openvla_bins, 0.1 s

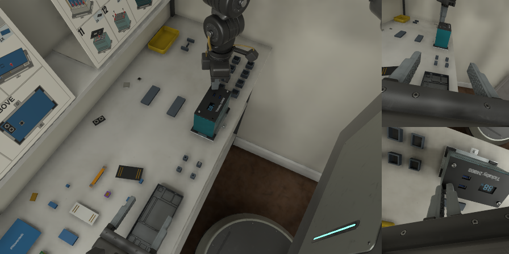R 72 -130 799, -2 51 86, 5 86 -51, 6. L -92 188 586, 45 -68 58, 89 40 -22, 84. Base. Camera 1585, 2 -51 -86

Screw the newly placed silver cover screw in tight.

128 128 128 128 128 128 30 128 128 128 128 128 128 194 128 128 128
